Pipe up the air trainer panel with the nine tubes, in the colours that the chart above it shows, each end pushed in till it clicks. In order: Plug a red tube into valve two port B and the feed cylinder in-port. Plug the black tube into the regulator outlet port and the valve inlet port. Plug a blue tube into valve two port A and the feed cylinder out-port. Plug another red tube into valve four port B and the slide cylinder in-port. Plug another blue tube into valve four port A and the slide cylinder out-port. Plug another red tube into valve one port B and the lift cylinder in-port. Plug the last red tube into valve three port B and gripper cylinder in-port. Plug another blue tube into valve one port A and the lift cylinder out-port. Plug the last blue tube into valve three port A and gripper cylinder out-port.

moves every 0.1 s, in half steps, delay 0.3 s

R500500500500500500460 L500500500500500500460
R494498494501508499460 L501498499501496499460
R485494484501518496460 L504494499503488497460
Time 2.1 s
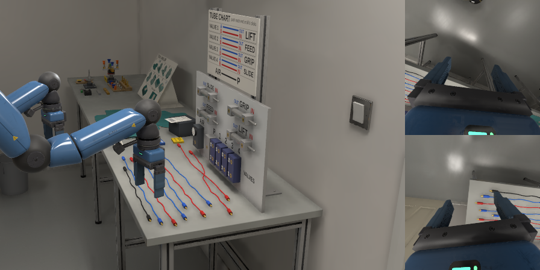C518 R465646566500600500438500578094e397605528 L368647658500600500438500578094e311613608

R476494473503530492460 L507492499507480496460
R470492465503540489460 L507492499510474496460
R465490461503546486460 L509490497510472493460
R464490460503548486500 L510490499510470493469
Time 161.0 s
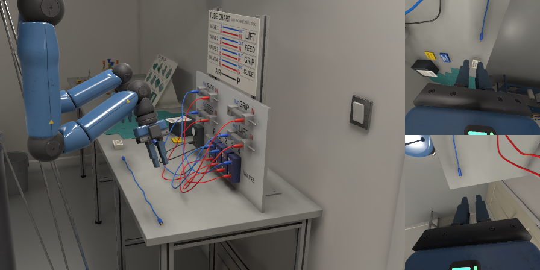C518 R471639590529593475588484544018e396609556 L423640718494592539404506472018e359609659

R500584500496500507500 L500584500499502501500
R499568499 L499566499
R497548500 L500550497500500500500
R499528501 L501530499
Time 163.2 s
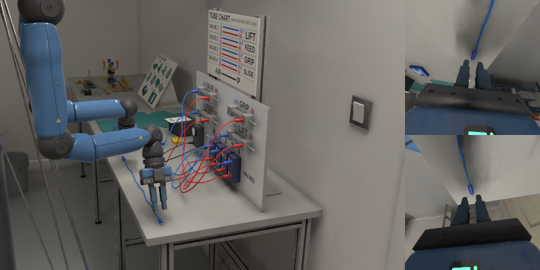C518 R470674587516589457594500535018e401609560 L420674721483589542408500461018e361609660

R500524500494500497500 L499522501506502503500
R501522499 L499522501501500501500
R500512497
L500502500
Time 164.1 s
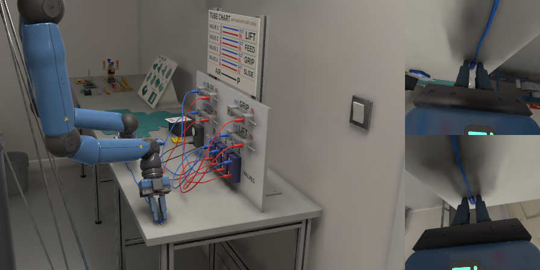C518 R471682586521582446593500536018e405609565 L419682722480582554406500465018e362609660

hold
hold
hold
hold
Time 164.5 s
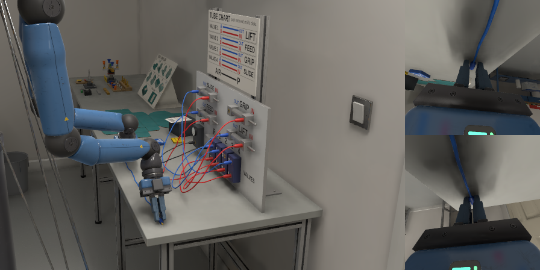C518 R471682586520582446593500536010e405609565 L419682722480582554406500465018e362609660

hold
hold
hold
hold
R499476499 L500476500
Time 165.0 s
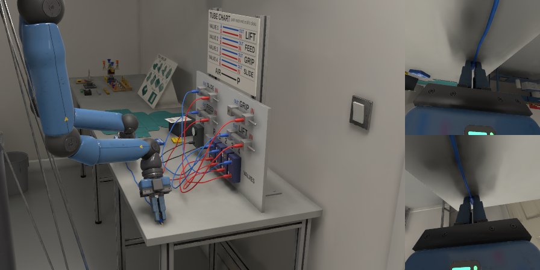C518 R471682586520582446593500536010e405609565 L419682722480582554406500465010e362609660

R499448501500500500500 L501448499
R499430501503500497500 L500430497
R499418501504500493500 L499418496
R500402503509498489500 L500402494
R501388504513494488500 L506392489501504501500
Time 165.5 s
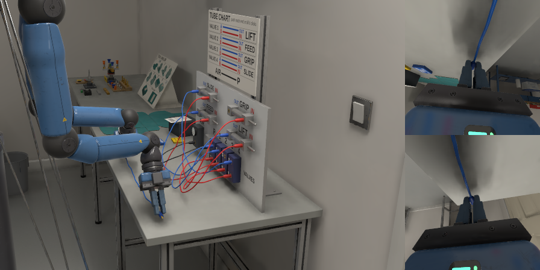C518 R471674587521582447593500536010e404609563 L420675722480582553406500465010e360609659

R506388506512482489500 L520398469501520501500
R511396509504466490500 L534414448501534501500
R514414512497456494500 L542440434500544500500
R515432513496452499500 L548460429499548501500
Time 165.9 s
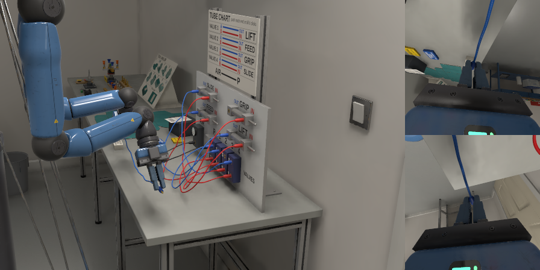C518 R471652588530584455591489539010e398609558 L421653719482582554405500469010e357609658

R518440513494450500500 L551470426499550501500
R518442513493450498500 L551472426499552499500
R517444514493450498500 L551474426496552496500
R518446516494452500500 L549474427493550493500
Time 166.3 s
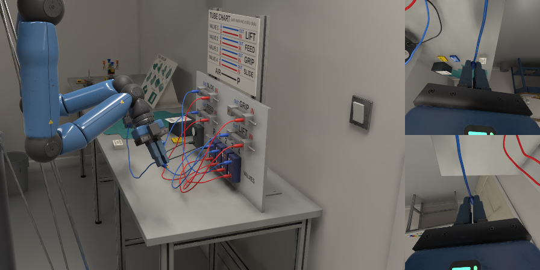C518 R474634590545583468573487567010e395609554 L430640705501582557400500502010e353608659

R519448517494452500500 L548474429492548489500
R518450519494452500500 L547476430489548486500
R519452520494454500500 L545478432486548486500
R521454522493456498500 L542478434482546484500
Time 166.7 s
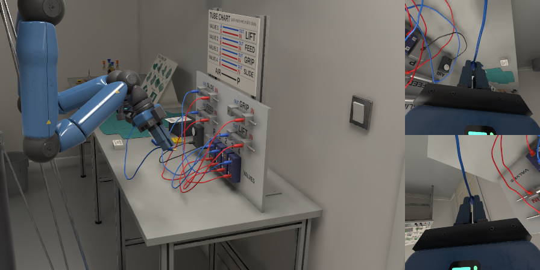C518 R478622594555582483542490590010e394608553 L441634689525583550408504539010e350608660

R521456522493458498500 L541480439479542481500
R521458522494460500500 L539482443478540480500
R522460520496460501500 L541480444476540478500
R524462522496462501500 L545480449474540478500
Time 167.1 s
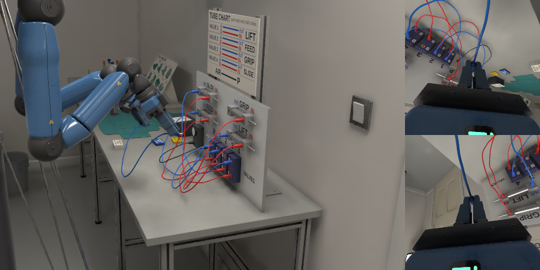C518 R482611598558581499508495600010e396609556 L450629674548583528428520566010e348608661

R532464525496464499500 L564480457474540478500
R539468526496466499500 L587482472478536480500
R542480523497478500500 L603490498486522486500
R543492519499490501500 L611504520494508494500
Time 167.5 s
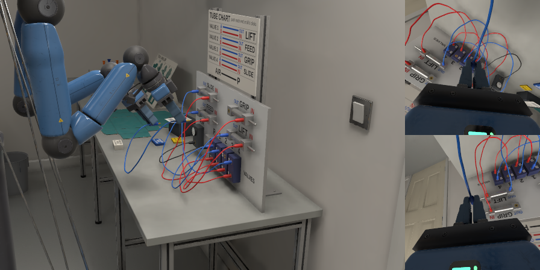C518 R487602603556582514478498598010e404609562 L460625662565576496455543578010e347608659

R538498516 L603522523499502499500
R529500513 L586536514
R522500509 L569548503
R517500506 L561556494
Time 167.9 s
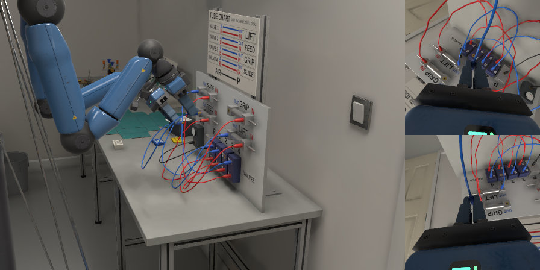C518 R497599608554582520464500593010e415607568 L483624663569570480470553580010e365609661

R515500505 L558562491500500500500
R518502505 L557566490
R520504506 L555566488
R518504507 L553564488
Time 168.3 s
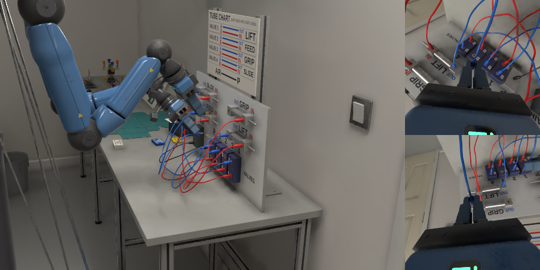C518 R502599610554582520465500593010e419606570 L498635663569569480470553580010e379607663

R513500504 L541550491
R506498503 L528534492
R500498500 L521526493
L519518493
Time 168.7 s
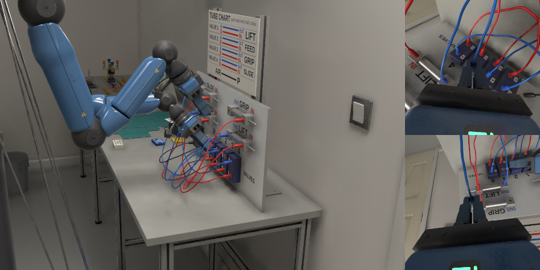C518 R506600611554582520465500594010e422605571 L510649661569570479471553580010e389605664

L510510496
R500500500
hold
hold
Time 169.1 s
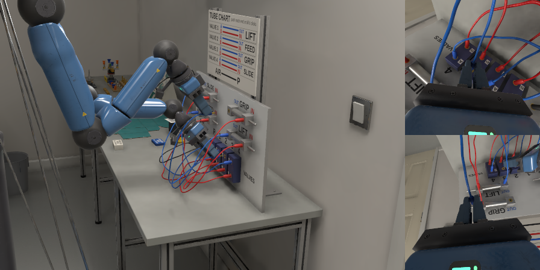C518 R506600612554582520465500594010e422605572 L515654660569569479471553580010e396602664

L500500500
hold
hold
hold
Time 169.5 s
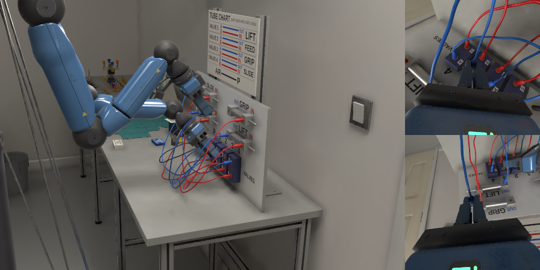C518 R506600612554582520465500594010e422605572 L515655659569570480470553580010e396602664

hold
hold
L504500504
L510500507
L514500506
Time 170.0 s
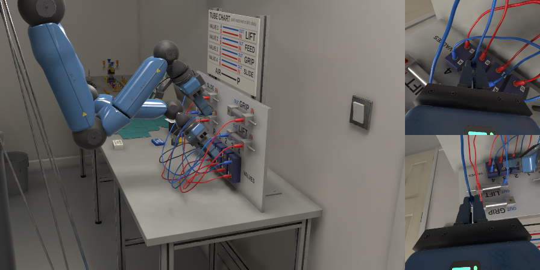C518 R506600612554582520465500594010e422605572 L516655659569570480470553580010e396602664

L517498506
L517498506
L520498509500500497500
L522498509501498496500
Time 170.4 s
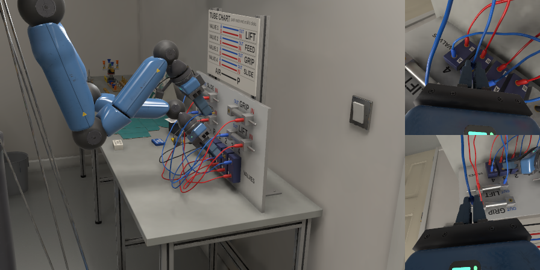C518 R506600612554582520465500594010e422605572 L518655661569569479470553579010e399601664

L527498510
L525498509501498496500
L518496507
hold
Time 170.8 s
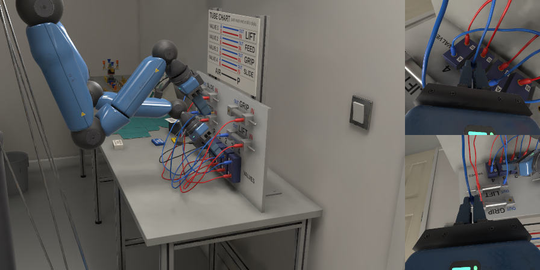C518 R505600611554582520465500594010e422605571 L520655661569569479471553580010e402600665

hold
L510498504503498497500
L504498501501498499510
L504498501500498500508
hold
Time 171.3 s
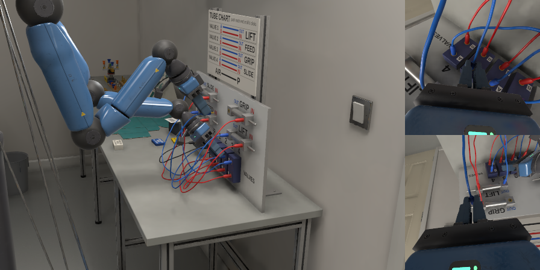C518 R506600611554582520465500594010e422605571 L520655661569570479471553580010e403599665

L504500501
hold
L500500500
L497496500
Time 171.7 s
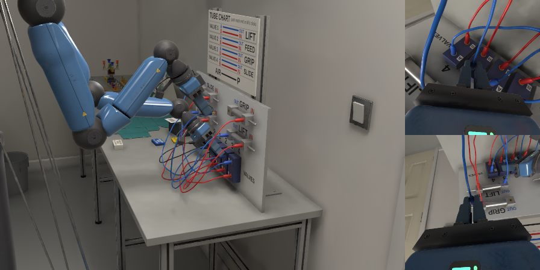C518 R506600612554582520465500594010e422605572 L521655662569570479470553580018e402599665

L486482505
L473468512
L457458513499502499500
L446450513
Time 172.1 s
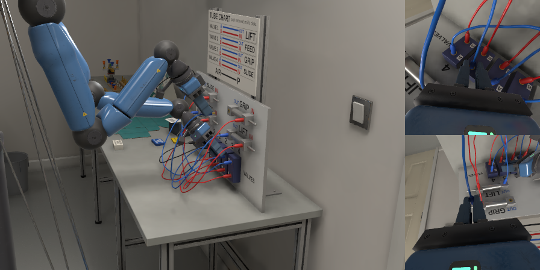C518 R506600612554582520465500594010e422605572 L520654662569570480470553579018e402599665

L428440514
L412434512
L401436507
L395444495
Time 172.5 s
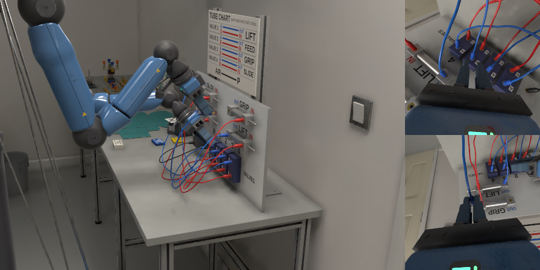C518 R506600612554582520465500594010e422605572 L510644665569569479471553579018e392604665

L390466481
R500500503 L387486470501500501500
R498500521 L389496474510500504500
R498500547 L394500491518500507500
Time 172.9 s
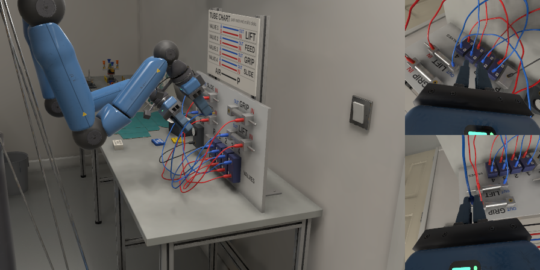C518 R506600612554582520465500594010e422605572 L487631665569569479471553579018e373608663

R498500582 L423502524531500512500
R498502607 L455502554541500516500
R499504620 L473502567545500518500
R502506617 L477502569545500518500
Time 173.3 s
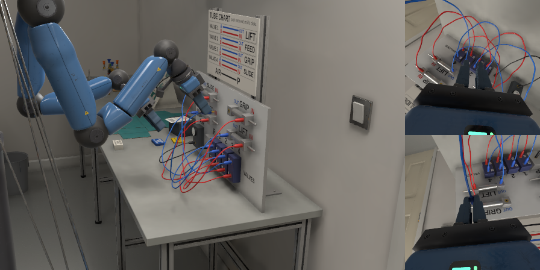C518 R506600619554582520465500594010e423605574 L464630662566574487469543584018e351608658

R517514598 L482500553538498513500
R530524574 L485498536527498510500
R537530545 L493498518514500506500
R541530522 L499500504
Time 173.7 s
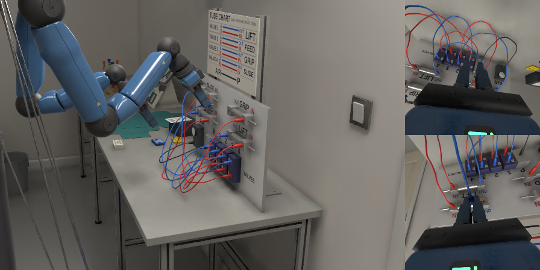C518 R506602645554582520465501594010e428600586 L458630676557581512465510593018e349608658

R538524511
R530514508 L500500500
R521508505
R515502505
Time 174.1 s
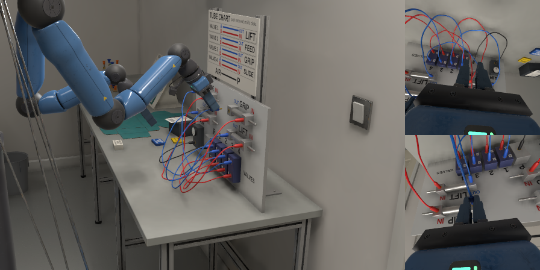C518 R514608654554582520465500594010e432596592 L456630679554582520465501594018e350608659

R513498504
R515498505
R517498506501500499500
R518498507
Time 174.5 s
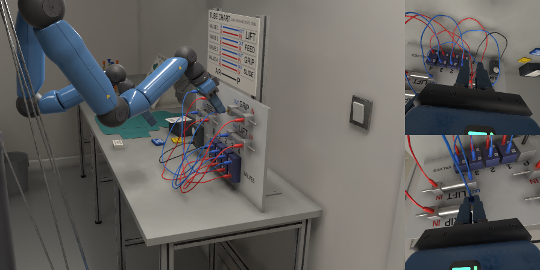C518 R519609655554582520465500594010e435595593 L456630680554582520465501594018e349608659

R521496507501500496500
R524496508503500494500
R522496509
hold
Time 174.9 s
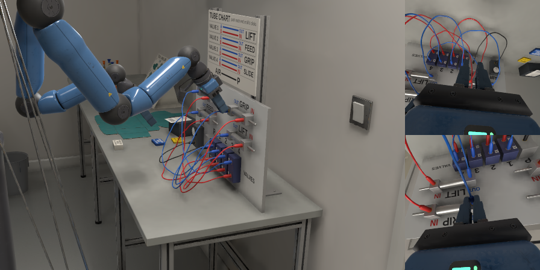C518 R521609656553582520465500594010e437593594 L456630679554582520465501594018e349608659

hold
L504502501
hold
hold
L506502503
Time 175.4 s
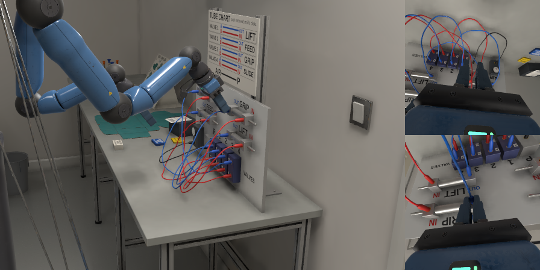C518 R523610656554582520465500594010e438593595 L456630679554582520465501594018e349608659

L508504503
hold
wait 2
R508498503501500499500
R503498500500500500510
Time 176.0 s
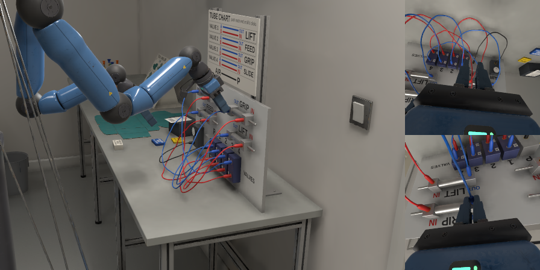C518 R523610656554582520465500594010e438593595 L456630679554582520465501594018e350608659

R501498501500500500508 L503502503
hold
hold
R499498499
R490482496
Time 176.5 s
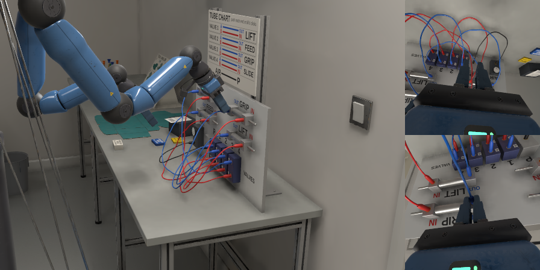C518 R523609657553582520465500594014e438593595 L457630680554582520465501594018e350608659

R475468491
R452464482
R430470473
R409478466 L499494499
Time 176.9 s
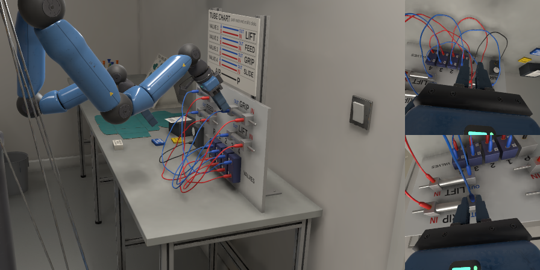C518 R521606656554582520465500594018e437593595 L457630680554582520465501594018e350608659

R392488460 L499490499
R388508458 L499486499
R390526458500500500522 L499482499500500500522
R396544461 L499480499
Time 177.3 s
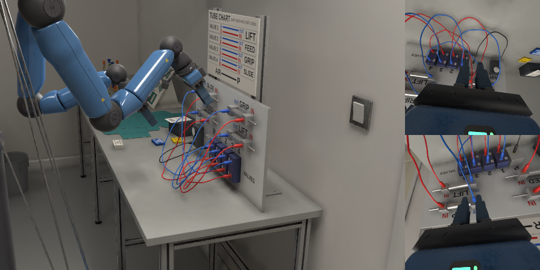C518 R504601650554582520465500594018e430598591 L457630680554582520465501594018e350608659

R406556466 L499480499
R427552473 L499484499
R449540479 L500490500
R475522488
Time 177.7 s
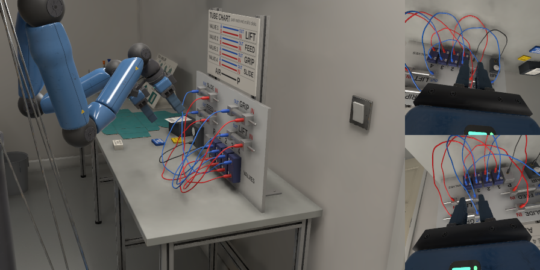C518 R480608641554582521464500593035e413606578 L456626680554582520465501594018e351608659

R493506498 L501498501
hold
hold
hold
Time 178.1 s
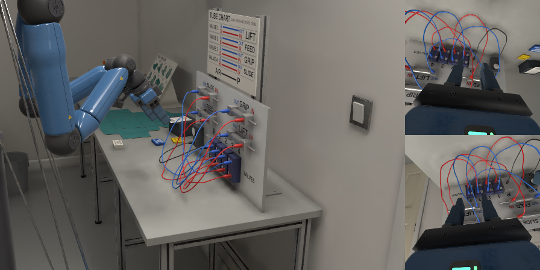C518 R471614637554581521465500594040e404608567 L456624679554582520465501594040e352608659

R499500499
hold
hold
hold
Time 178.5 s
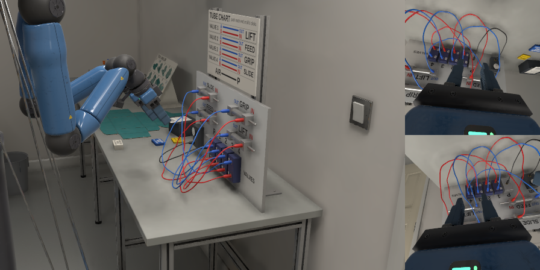C518 R471615637554582521465500594040e404608567 L456624680554582520465501594040e352608659

hold
hold
L497500500
L494498497
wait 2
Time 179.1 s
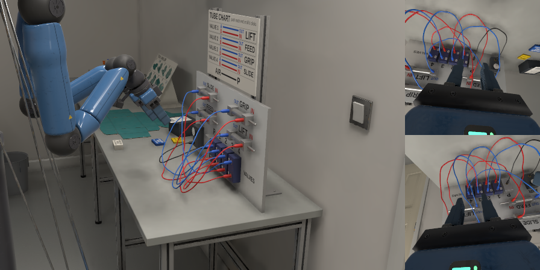C518 R471615637554582521465500594040e404608567 L456624680554582520465501594040e352608659

hold
hold
hold
hold
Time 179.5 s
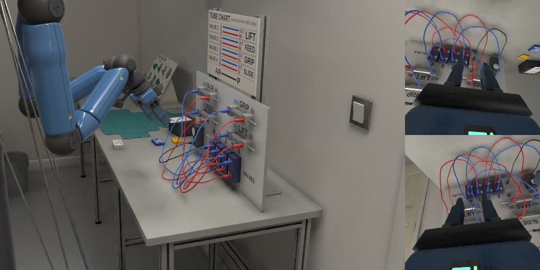C518 R471615637554582521465500594040e404608567 L456624679554582520465501594040e352608659

hold
hold
hold
hold
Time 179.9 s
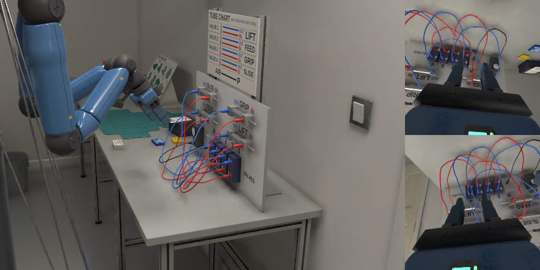C518 R471615637554582521465500594040e404608567 L456624679554582520465501594040e352608659

hold
hold
hold
hold
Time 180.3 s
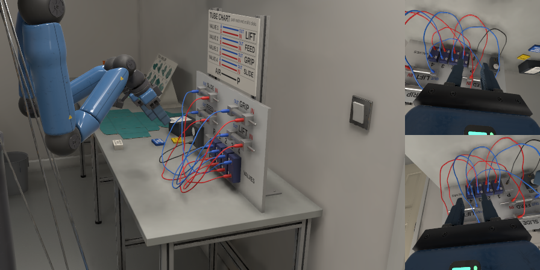C518 R471615637554582521465500594040e404608567 L456624679554582520465501594040e352608659

done
